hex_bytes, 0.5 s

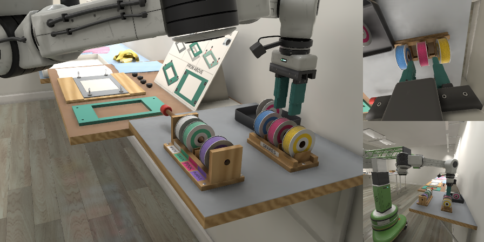R 244 262 757, 0 100 0, 41 0 -91, 40. Camera 383, 0 37 93, 100 -1 0

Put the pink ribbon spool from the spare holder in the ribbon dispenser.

7F180B9A17FD7FC81D944
